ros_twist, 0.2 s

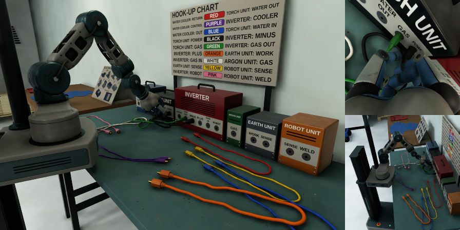R 535 343 57, 64 18 -74, 27 -96 0, 15, tips 0 -15 159, -13 0 127, 0 19 156, 23 0 97. Base. Camera 138 -742 391, 37 88 -28, 92 -39 -2

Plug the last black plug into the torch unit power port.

twist: {linear: {x: 0.000, y: 0.000, z: 0.000}, angular: {x: 0.00, y: 0.00, z: 0.00}}
gripper: {position: 0.016}
thumb: {thumb_x: 0.000, thumb_y: -0.004, thumb_z: 0.002}
index: {index_x: 0.000, index_y: 0.000, index_z: 0.000}
middle: {middle_x: 0.000, middle_y: 0.000, middle_z: 0.000}
ring: {ring_x: 0.000, ring_y: 0.000, ring_z: 0.000}
cmd_vel: {linear: {x: 0.000, y: 0.000}, angular: {z: 0.00}}
